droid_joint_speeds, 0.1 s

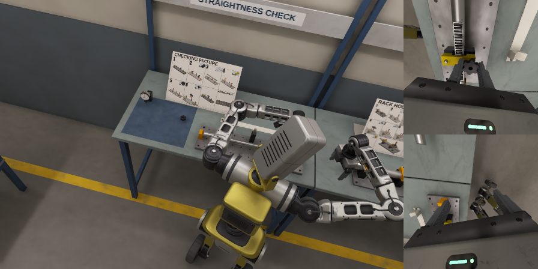R joints 129 64 -108 113 -68 100 -79, 370 -282 200, 0 0 -100, -80 -60 0, 100. L joints 95 9 -86 83 -86 95 -9, 444 -19 108, 0 0 -100, 99 12 0, 32. Torso joints 371. Base. Camera -634 -30 1348, 56 26 -79, 52 -85 8

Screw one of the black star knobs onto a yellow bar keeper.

[0.00, 0.00, 0.00, 0.00, 0.00, 0.00, 0.00, 0.09, 0.00, 0.01, 0.00, 0.04, -0.03, -0.01, -0.32, 0.80, 0.000, 0.000, 0.000, 0.00]
